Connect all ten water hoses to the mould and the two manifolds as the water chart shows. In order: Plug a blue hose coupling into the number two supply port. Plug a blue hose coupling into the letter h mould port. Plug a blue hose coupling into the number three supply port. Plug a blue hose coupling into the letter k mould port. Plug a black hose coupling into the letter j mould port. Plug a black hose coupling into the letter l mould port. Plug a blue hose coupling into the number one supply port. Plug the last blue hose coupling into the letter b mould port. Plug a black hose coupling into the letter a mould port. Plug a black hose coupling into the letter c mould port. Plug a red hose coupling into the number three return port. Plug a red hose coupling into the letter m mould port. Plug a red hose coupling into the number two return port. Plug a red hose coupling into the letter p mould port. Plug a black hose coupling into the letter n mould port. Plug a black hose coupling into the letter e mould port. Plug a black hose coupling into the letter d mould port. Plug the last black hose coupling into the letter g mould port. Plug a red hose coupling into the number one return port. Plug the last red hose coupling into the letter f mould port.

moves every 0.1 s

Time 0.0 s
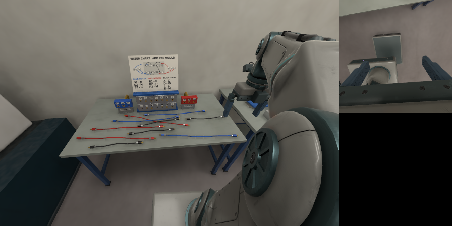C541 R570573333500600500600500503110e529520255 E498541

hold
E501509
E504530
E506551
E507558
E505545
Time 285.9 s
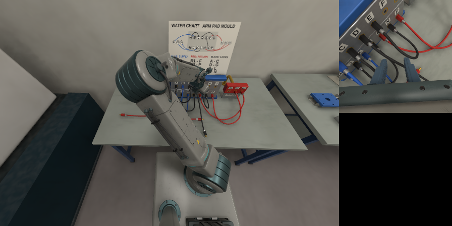C555 R552634385535588532567500426034e483542305 E500555

R503500484498519503500
R502501483498519503500
R503503482498519503500
R504506482498519503500
R504507481498519503500
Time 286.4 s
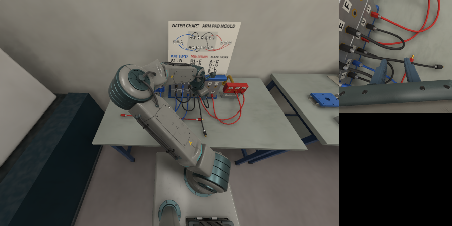C555 R553635376538591516538501407034e475551307 E500555

R504508481499519503500
R504509481499519504500
R504510481499519504500e495512509
R504511482499518504500
R504511482500518504500
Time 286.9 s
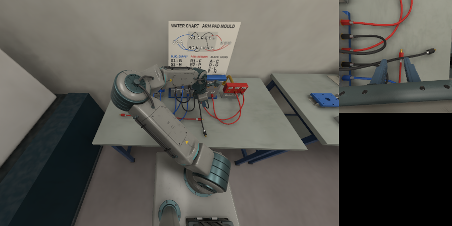C555 R555640366535594502504501400034e472557311 E500555

R505511482500519504500
R505512482500519504500
R504512483500519503500e501510511
R504512483501519503500
R504511483501519503500
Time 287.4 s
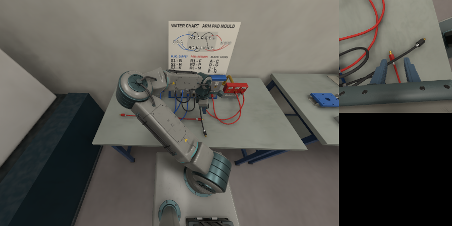C555 R557645358529595492473500404034e472561316 E500555

R503511484501519503500
R503511485501519503500e502509510
R503510486502519503500
R502510486502519502500
R502511486501519502500
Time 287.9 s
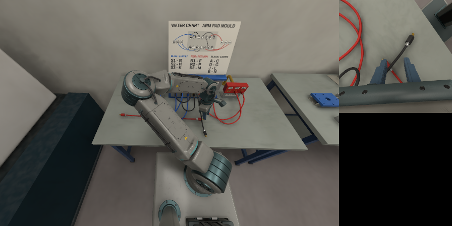C555 R559651349519597486439501421034e474564321 E500555

R501511486501518502500
R502511487502519502500
R503512487502519501500e504508512
R503513487502519501500
R502513488502519501500
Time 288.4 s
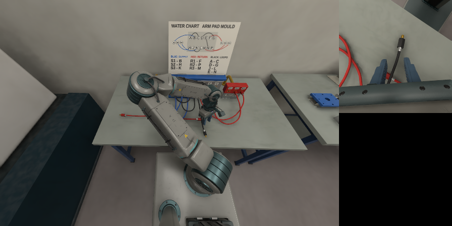C555 R561658342511598484416501446034e476568326 E500555

R502513488502519501500
R502513489501518501500e506510511
R502513490501517501500
R501511491502515501500
R501508493502511500500
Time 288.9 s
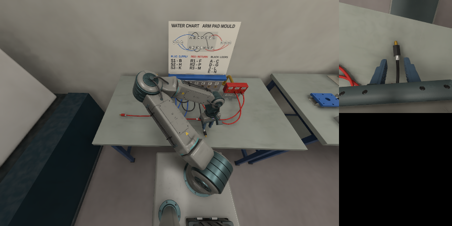C555 R561665337504599484403500475034e479572332 E500555

R501506495501508500500
hold
R501501499
hold
hold
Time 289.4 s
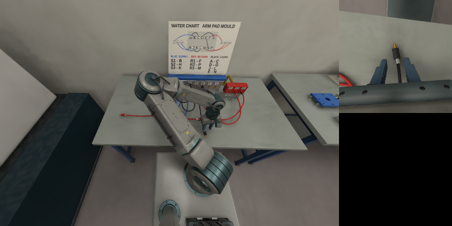C555 R562666335503599485402501482034e480572333 E500555

R499504499499497500503
R498509498499494500500
R498516498499492500496e497512503
R499520497499492500500
R500520497
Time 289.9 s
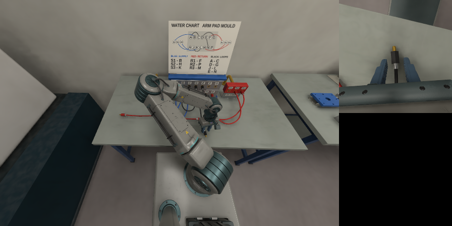C555 R561673334505598484404500472033e479576334 E500555

R501516497
R501512497
R500509498
hold
hold
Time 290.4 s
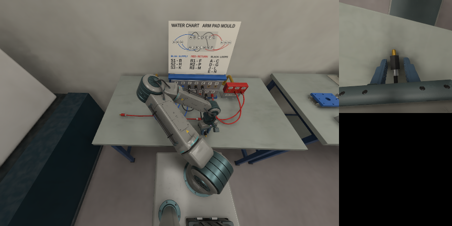C555 R561678333505599484404500472033e481579336 E500555

hold
R500500500500500500467
hold
hold
hold
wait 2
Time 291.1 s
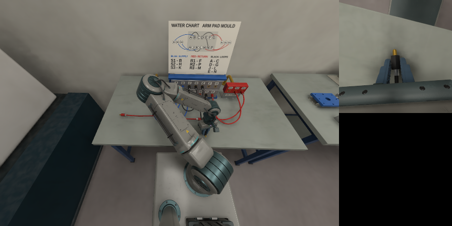C555 R561678333505599484404500472019e480579336 E500555

R504492500497496499500
R509483501495493498500
R514473503493489497500e496496495
R517467504492486496500
R519466506491483496500
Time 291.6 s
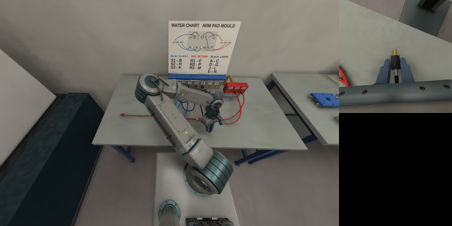C555 R567666334514596475411501455019e479577334 E500555

R519468507492482496500
R520472509493482496500
R520475510495482496500e499498498
R521477511495482496500
R522478511496482495500
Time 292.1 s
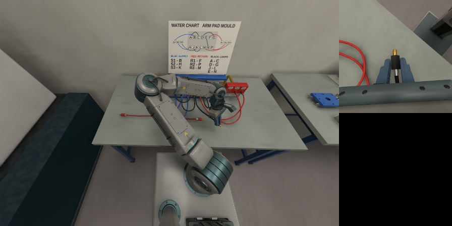C555 R578652339529591471430500428019e479574333 E500555

R522478512496482495500
R521479513497481496500
R520482514498481496500
R520484514498481496500
R518486515498481496500
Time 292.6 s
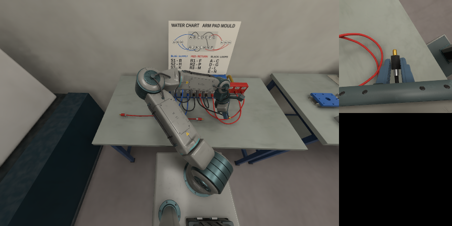C555 R588643346544587480459500409019e481569332 E500555

R516487516499481496500
R514489517499481497500
R512492517499481497500
R509495517500481498500e508482494
R506497517501481498500
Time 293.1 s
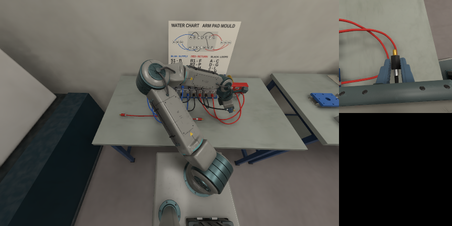C555 R595639355553585496492500400019e486560329 E500555

R505498517500481498500
R504499518500481499500
R504498519500481499500
R504498519501481499500
R504499519501481499500
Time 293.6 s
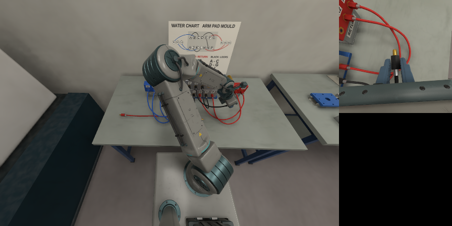C555 R597638364554583515527500404019e495546324 E500555

R505500519501481499500
R504499519501481499500
R503498519501480500500
R503499519500480500500
R504500519500481500500
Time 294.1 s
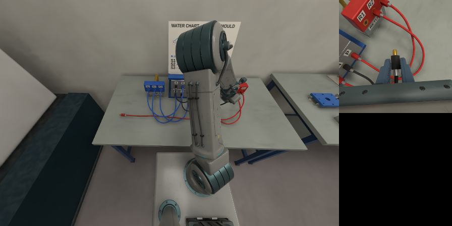C555 R599638373547582531556500417019e518531316 E500555

R502500519501481500500
R501499519501481500500
R502498518501481500500
R500500518500481500500
R498501519500481501500
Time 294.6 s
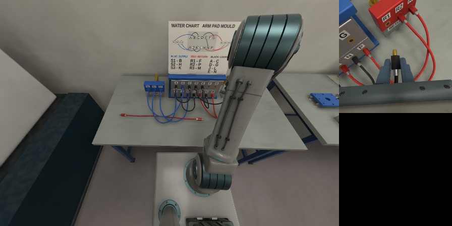C555 R600638384533582547582499443019e544525309 E500555

R495504520500481501500
R492507520500481501500
R488509521500480501500
R484512521500480501500
R482514521501481501500
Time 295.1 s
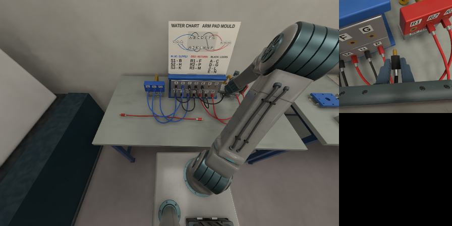C555 R594643394515582555597500474019e565528307 E500555

R482514520501482500500
R484512517500484500500
R486510513500487501500
R490508509500491501500
R495504505500495500500
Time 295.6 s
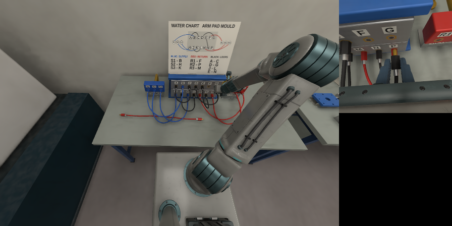C555 R588648402501582557600500497019e577535309 E500555

hold
hold
hold
hold
R500499501
R499497503
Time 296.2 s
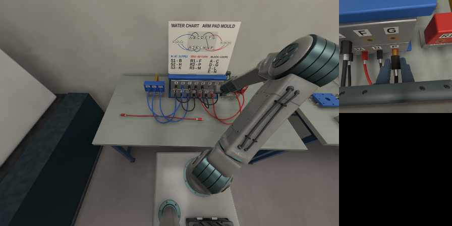C555 R587648402501582557600500498019e577535310 E500555

R499495504
R499495505
R500497506
R500499506
R500500505
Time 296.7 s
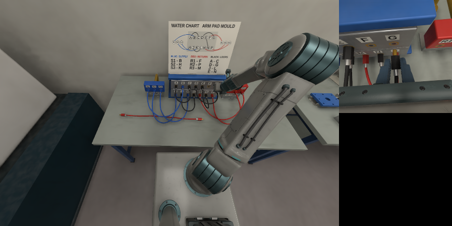C555 R587646405501582557600500498019e575535311 E500555

R500500506
R500500506
R499500505
R499500504
R500500504
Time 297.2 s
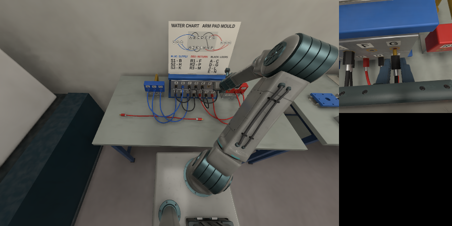C555 R587646407501582557600500498019e574536314 E500555

R501500504
R500500504
R500500504
R500500504
R500500505
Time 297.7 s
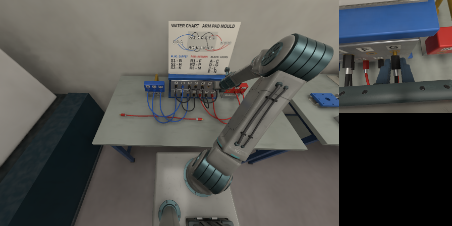C555 R587646409501582557600500498019e573536315 E500555

R500500506
R500500507
R499500507
R499500508501500500500
R499500510
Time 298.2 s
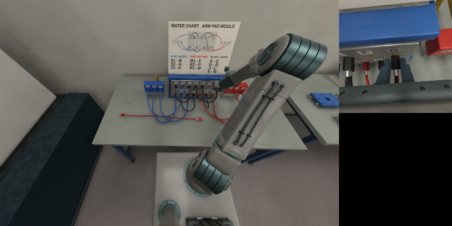C555 R587646411501583556600500498019e572537317 E500555

R499500511
R499500512
R499500510
R499499510
hold
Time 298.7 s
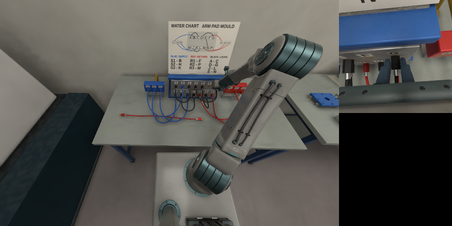C555 R587646412501583556600500498019e571537318 E500555

hold
R499499506
R499500503
R499499500
R498499498
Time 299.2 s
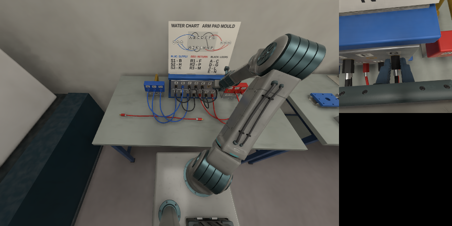C555 R587646411501582557600500498019e572537317 E500555

R499499498
hold
R499499498
hold
hold
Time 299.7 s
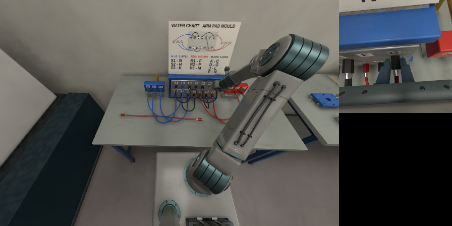C555 R588646411501582557600500498019e573537316 E500555

R499499500500500501515
R499499501500500501511
R500500501500500500500
hold
hold
R499499500
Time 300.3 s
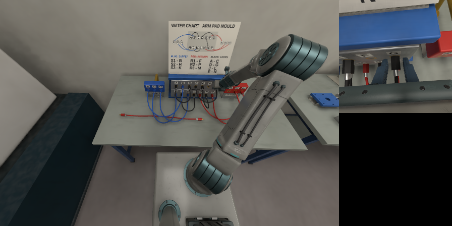C555 R588646412501582557600500497030e573537316 E500555

hold
hold
hold
R500491496500500500504
R499482489
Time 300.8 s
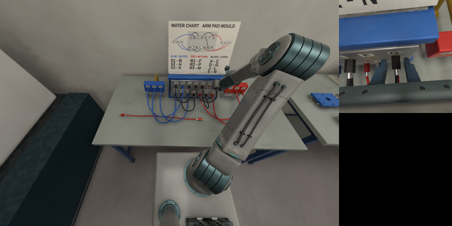C555 R587644410501582557600500498034e572536315 E500555

R498473478
R497471469500502500500e482476470
R497476463500508500500
R496483462500514500500
R496490463500518500500
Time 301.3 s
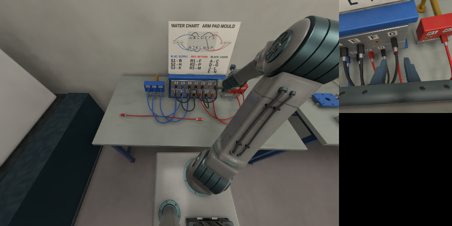C555 R586633396507582557599500487034e562525301 E500555

R497493467499519500500
R497496473499517500500
R498497479500514500500
R500499481500513500500
R500500483500513500500
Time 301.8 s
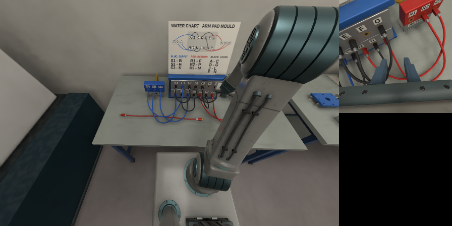C555 R584630381524582552590501457034e544520296 E500555

R497500484499512500500
R498501484499512500500
R498502482500513500500e470502501
R498505480500515499500
R497506479500516499500e462506505
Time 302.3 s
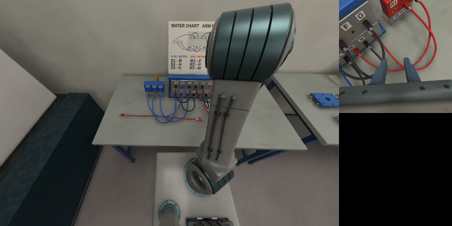C555 R583632371536582545577501437034e528520296 E500555

R496508479500518499500
R496511478500519500500
R494513479500520500500
R493515481500520500500
R492518482499519500500
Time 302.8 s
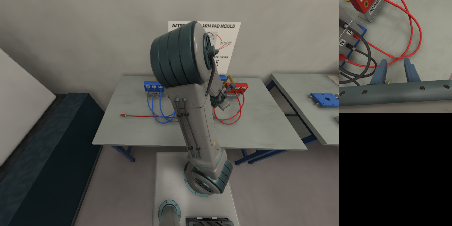C555 R580638361549582530551501414034e506527301 E500555

R492520484499519500500
R492521486500519500500e462530519
R490523490500519500500
R488526494500519500500
R483530499499519500500e463545522
